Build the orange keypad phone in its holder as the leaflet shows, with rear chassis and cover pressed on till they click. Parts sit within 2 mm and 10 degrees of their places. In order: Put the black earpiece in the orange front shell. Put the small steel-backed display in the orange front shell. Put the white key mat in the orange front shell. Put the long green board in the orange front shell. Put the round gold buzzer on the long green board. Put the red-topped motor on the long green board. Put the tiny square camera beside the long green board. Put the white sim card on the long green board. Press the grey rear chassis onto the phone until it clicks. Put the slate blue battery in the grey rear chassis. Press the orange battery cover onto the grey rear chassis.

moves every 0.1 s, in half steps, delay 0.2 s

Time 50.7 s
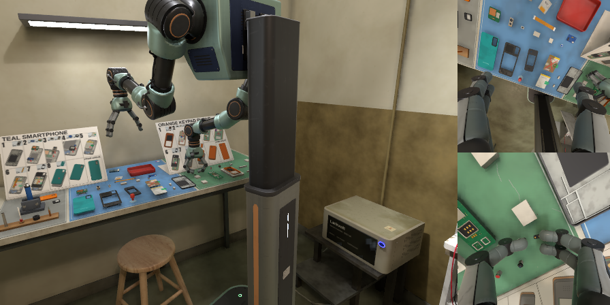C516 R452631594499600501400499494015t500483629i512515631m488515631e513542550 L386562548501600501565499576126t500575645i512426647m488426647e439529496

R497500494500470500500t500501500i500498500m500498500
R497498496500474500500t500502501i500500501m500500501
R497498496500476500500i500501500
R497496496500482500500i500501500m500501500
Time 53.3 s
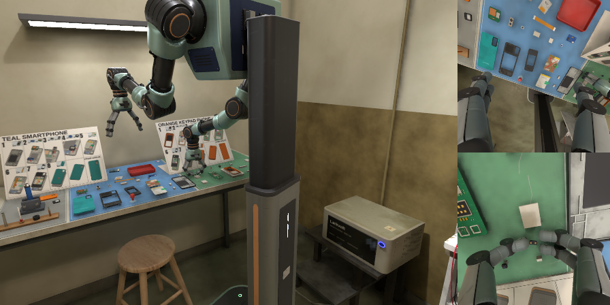C516 R450633593500600501408500461013t500485630i512515631m488515631e511542551 L386562548501600501565499576126t500575645i512426647m488426647e439529496

R502498498
hold
hold
hold
R502500498
Rt500499500
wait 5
Rt500505500i500495500m500495500
hold
hold
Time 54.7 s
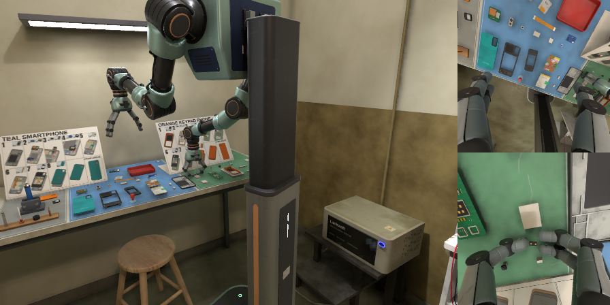C516 R450634593499600501408500461013t500484629i512514630m488514630e511541551 L386562548501600501565499576126t500575645i512426647m488426647e439529496

Rt500504500i500495500m500495500
Rt500499500i500495500m500501500
Ri500495500m500500499
Rt500501499i500500499m500498499
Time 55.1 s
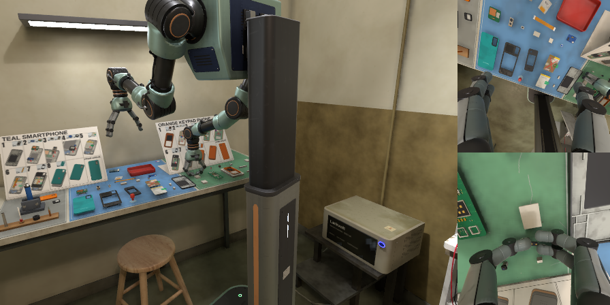C516 R450634593499600501408500461005t500488630i512509630m488511631e511542551 L386562548500600501565499576126t500575645i512426647m488426647e439529496

Rt500502499
hold
Rm500497499
hold
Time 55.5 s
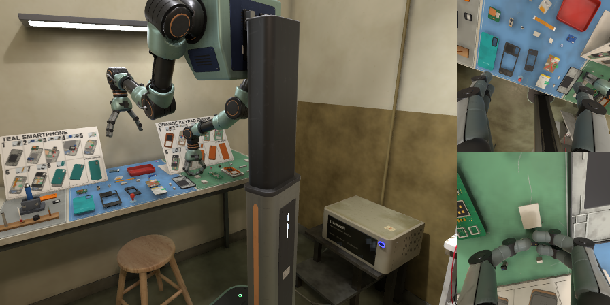C516 R450634593499600501408500461004t500488629i512506630m488511630e511542551 L386562548501600501565499576126t500575645i512426647m488426647e439529496

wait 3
R502498498
R502496498
R502494498
hold
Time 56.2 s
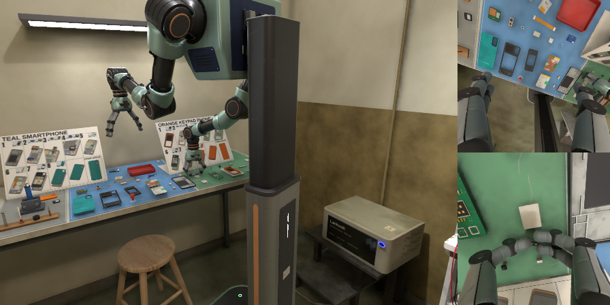C516 R450634593499600501408500461004t500488629i512508630m488511631e511542551 L386562548501600501565499576126t500575645i512426647m488426647e439529496

R500492500
R500492500
hold
hold
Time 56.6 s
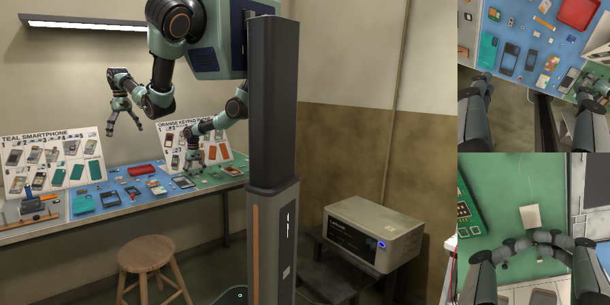C516 R450633593499600501408500461004t500488629i512508630m488511631e512542551 L386562548500600501565499576126t500575645i512426647m488426647e439529496

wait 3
R502484498
R502472500
R504468501500498500500
R510472502500496500500
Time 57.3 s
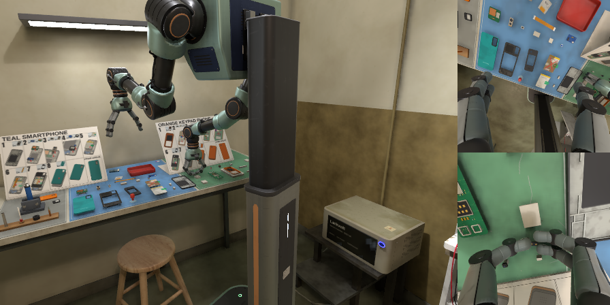C516 R450632593500600501408500461004t500488629i512508630m488511631e512542550 L386562548501600501565499576126t500575645i512426647m488426647e439529496

R520478511500492500500
R529482520500492500500
R542490526500492500500
R549492529500492500500
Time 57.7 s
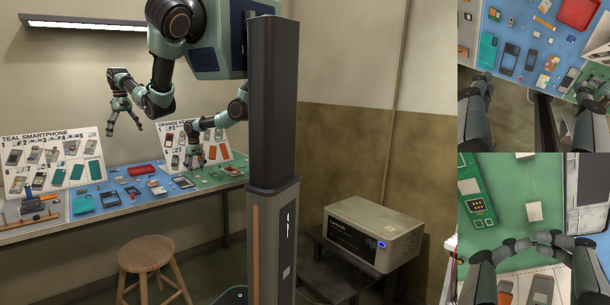C516 R451627593499600501408500460004t500488629i512508630m488511631e515543548 L386562548501600501565499576126t500575645i512426647m488426647e439529496

R554494532500490500500
R556496534500490500500
R555496532500492500500
R553496528500492500500
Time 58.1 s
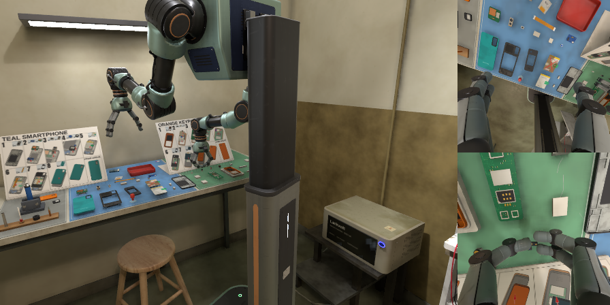C516 R460625599499600501411500454004t500488629i512508630m488511631e522545551 L386562548501600501565499576126t500575645i512426647m488426647e439529496

R547498527500492500500
R546502525500492500500
R544500526500494500500
R546500523500494500500
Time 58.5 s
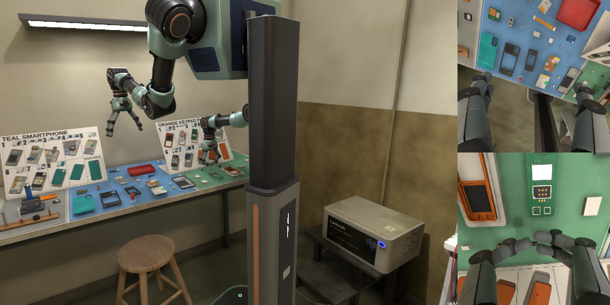C516 R472625606499600501415500448004t500488629i512508630m488511631e531546555 L386562548501600501565499576126t500575645i512426647m488426647e439529496

R546500521500492500500
R543500520502492500500
R539500518502494500500
R535502515500496500500
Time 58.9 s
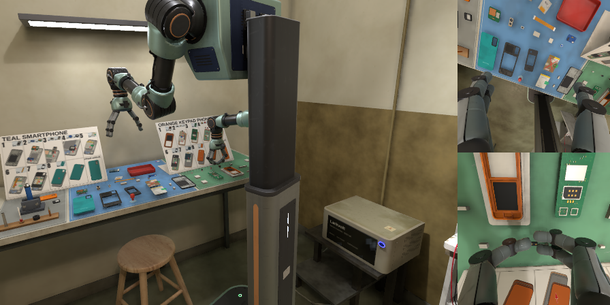C516 R481625612499600500417499444004t500488629i512508630m488511631e538546559 L386562548501600501565499576126t500575645i512426647m488426647e438529496

R528502512500496500500
R520500511500496500500
R511498504
hold
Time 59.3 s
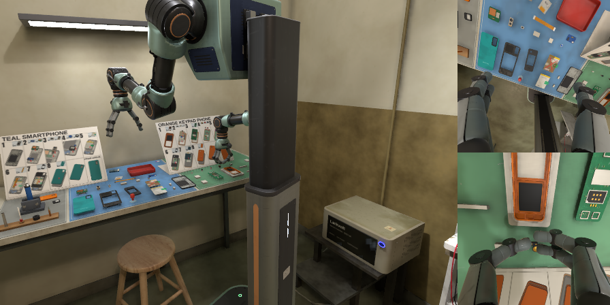C516 R488626615499600501420500441004t500488629i512508630m488511631e544545561 L386562548500600501565499576126t500575645i512426647m488426647e438529496

R502498498
hold
hold
R505498491
R510498484
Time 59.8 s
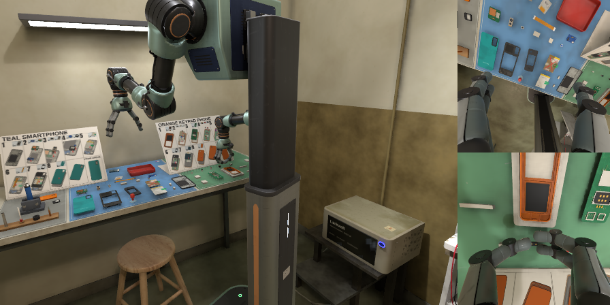C516 R489626616499600501420500440004t500488629i512508630m488511631e545545562 L386562548500600501565499576126t500575645i512426647m488426647e438529496

R514500476
R514498474
R514500474500498500500
R511498478
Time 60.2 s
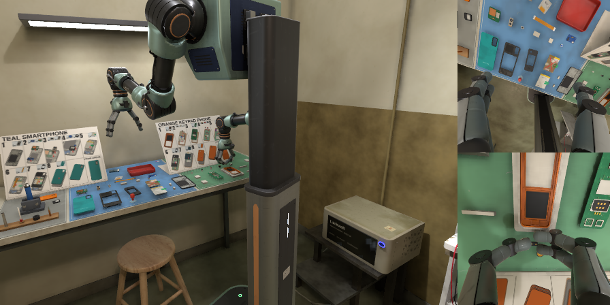C516 R491626614499600501420500440004t500488629i512508630m488511631e547545560 L386562548500600501565499576126t500575645i512426647m488426647e438529496

R509500480
R507502483
R506504487500498500500
R505504491
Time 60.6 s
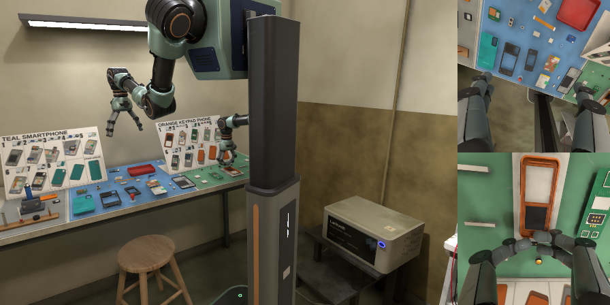C516 R493626609499600501421500439004t500488629i512508630m488511631e550546556 L386562548500600501565499576126t500575645i512426647m488426647e438529496

R503504493
R503506493
R501506496
R502504498
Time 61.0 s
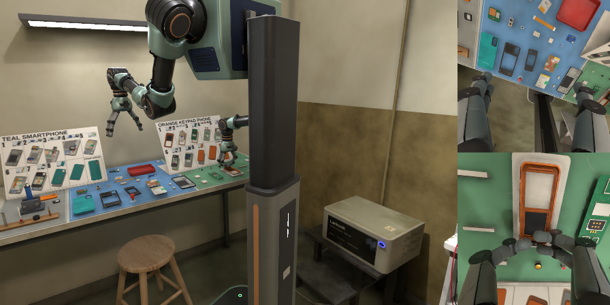C516 R494627608499600501421500438004t500488629i512508630m488511631e551546555 L386562548500600501565499576126t500575645i512426647m488426647e438529496

hold
R500500498
hold
hold
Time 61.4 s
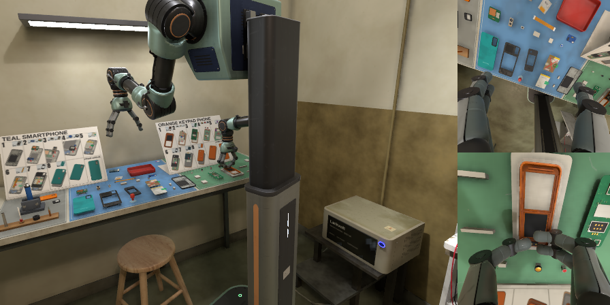C516 R494629607499600501421500438004t500488629i512508630m488511631e551546555 L386562548500600501565499576126t500575645i512426647m488426647e438529496

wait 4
R502500500
R500502502
R500502502
R500502502500502500500
hold
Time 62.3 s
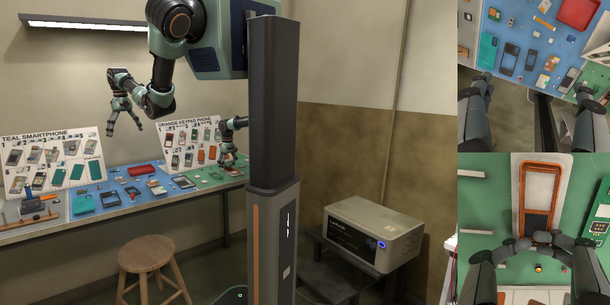C516 R494629608499600501421500438004t500488629i512508630m488511631e551546555 L386562548500600501565499576126t500575645i512426647m488426647e438529496

hold
hold
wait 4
R499500496
hold
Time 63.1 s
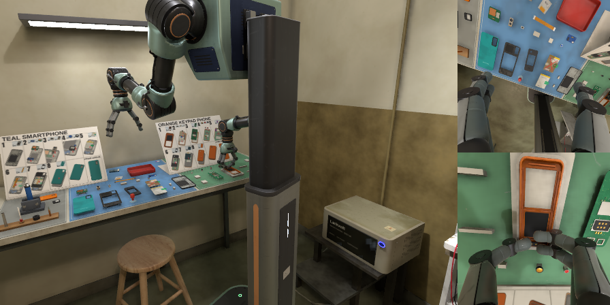C516 R494630608499600501421500439004t500488629i512508630m488511631e550546556 L386562548500600501565499576126t500575645i512426647m488426647e438529496

hold
hold
hold
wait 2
R501498496
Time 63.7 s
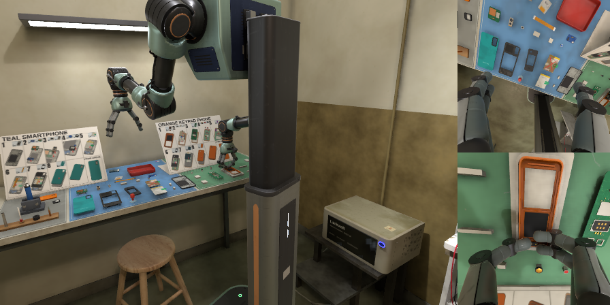C516 R494630608499600501421500439004t500488630i512508630m488511630e550546555 L386562548500600501565499576126t500575645i512426647m488426647e438529496

hold
hold
hold
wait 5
R500498498
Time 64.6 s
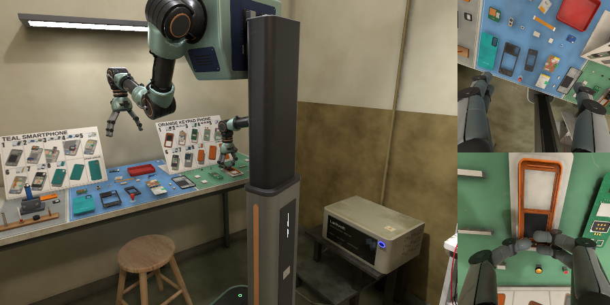C516 R494630608499600500421500439004t500488630i512508630m488511631e550546555 L386562548500600501565499576126t500575645i512426647m488426647e438529496

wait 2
R500498498
hold
Rt500501500
Rm500499500
Rt500499500i500501500m500501500
Rt500498500i500503500m500503500
Rt500496500i500504500m500504500
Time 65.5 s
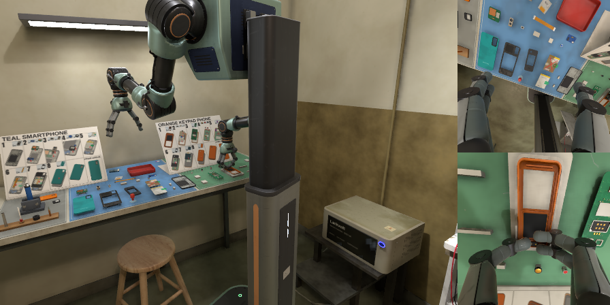C516 R494630608499600501421500439004t500488630i512508630m488511631e550546555 L386562548500600501565499576126t500575645i512426647m488426647e438529496

Rm500504500
Ri500504500m500502500
hold
hold
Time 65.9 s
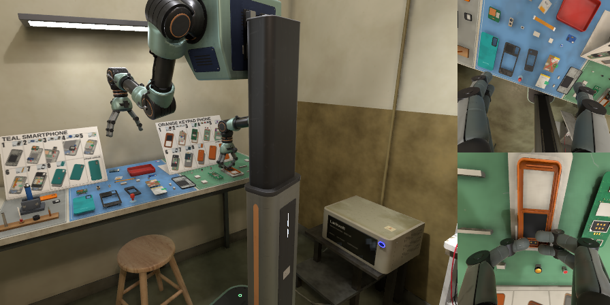C516 R494630608499600500421500439011t500484630i512511629m488514631e550546555 L386562548500600501565499576126t500575645i512426647m488426647e438529496

hold
hold
hold
R500478498
R500458498
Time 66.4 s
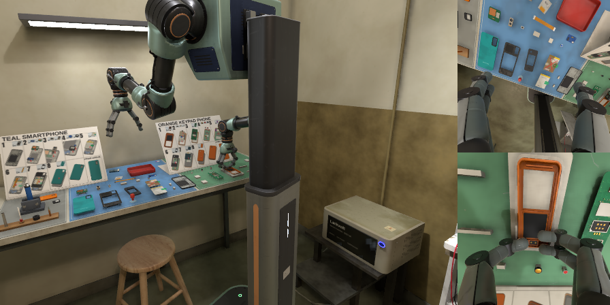C516 R494630608499600500421500439013t500484630i512514630m488515631e550546555 L386562548500600501565499576126t500575645i512426647m488426647e438529496

R498436500i500500501
R494426503i500501501
R487422510t500501500
R480420515
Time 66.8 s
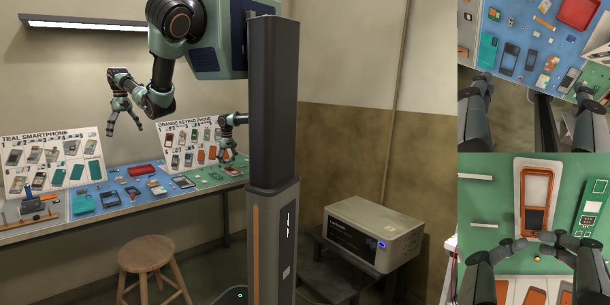C516 R494621608499600501421500439013t500484630i512514630m488515631e552546555 L386562548500600501565499576126t500575645i512426647m488426647e438529496

R474422518
R471426523
R473430522
R473430522
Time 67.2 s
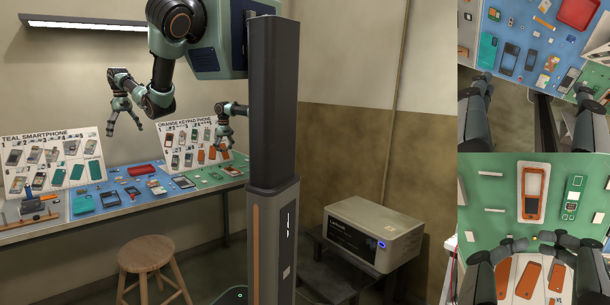C516 R489605611499600501421500439013t500485630i512514630m488515631e552545559 L386562548500600501565499576126t500575645i512426647m488426647e438529496

R473430522
R471430525
R470430527
R468430527
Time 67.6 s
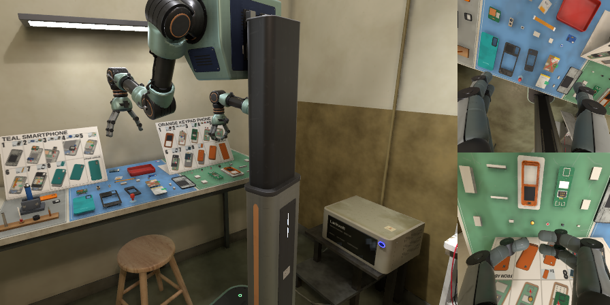C516 R484592616499600501421500439013t500485630i512514630m488515631e547544566 L386562548500600501565499576126t500575645i512426647m488426647e438529496

R468438527
R471450523
R478464517
R484472515
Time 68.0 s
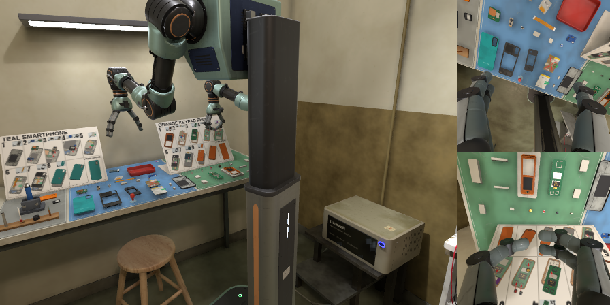C516 R478579622499600501421500439013t500485630i512514630m488515631e538541573 L386562548500600501565499576126t500575645i512426647m488426647e439529496

R493486507
hold
hold
L494502487500508500500
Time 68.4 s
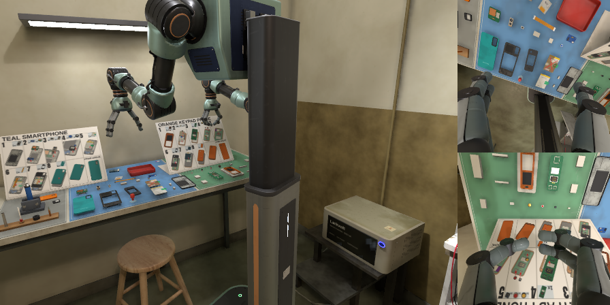C516 R474574625499600500421500439013t500485630i512514630m488515631e533539576 L386562548500600501565499576126t500575645i512426647m488426647e439529496

L484508474500516500500
L474510463500524500500
L467510457500530500500
L462510453500534500500
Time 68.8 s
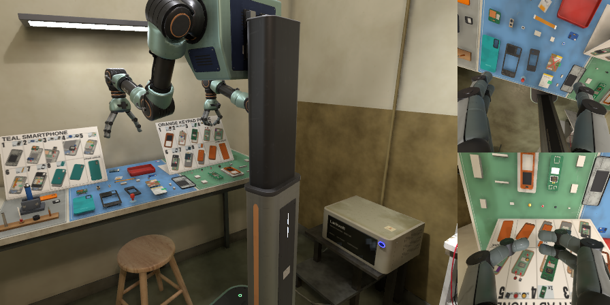C516 R474574625499600500421500439013t500485630i512514630m488515631e533539576 L384564545501600500570499571126t500575645i512426647m488426647e438530495

L460514451502536500500
L460512453502534500500
L460510453500534500500
L463510455500534500500
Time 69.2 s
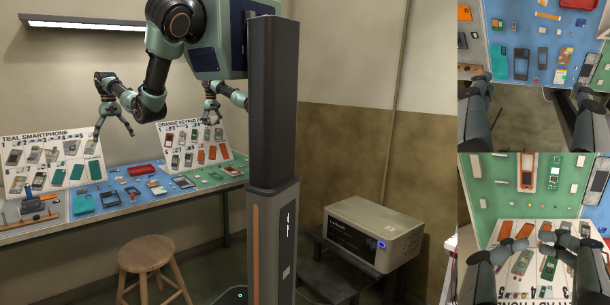C516 R474574625499600500421500439013t500485630i512514630m488515631e533539576 L376566536501600501585499552126t500575645i512426647m488426647e432532487

L462510453500534500500
L465508455500534500500
L463506455500534500500
L463504455500534500500
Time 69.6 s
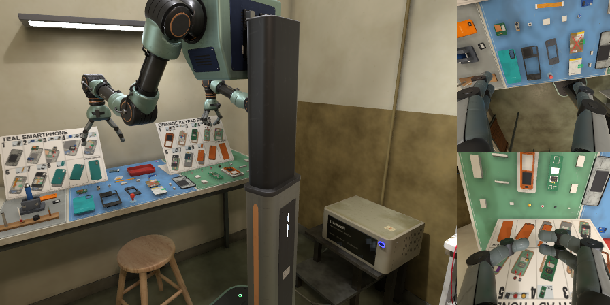C516 R474574625499600500421500439013t500485630i512514630m488515631e533539576 L368569526501600500595499530126t500575645i512426647m488426647e426532480

L462500453500534502500
L464498453500534502500
L466496451500534500500
L472498448500534500500
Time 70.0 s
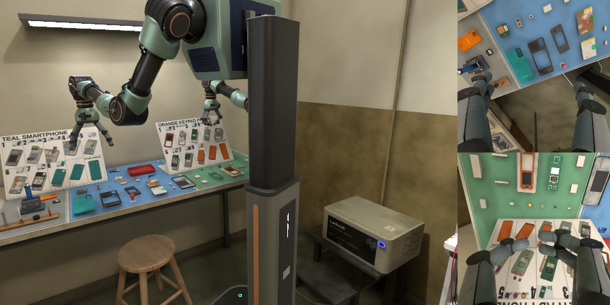C516 R474574625499600501421500439013t500485630i512514630m488515631e533539576 L360570518501600500600499509126t500575645i512426647m488426647e420532472

L473500443500534500500
L479502443500534500500
R502498498 L479500443500534500500
L485502442500534500500
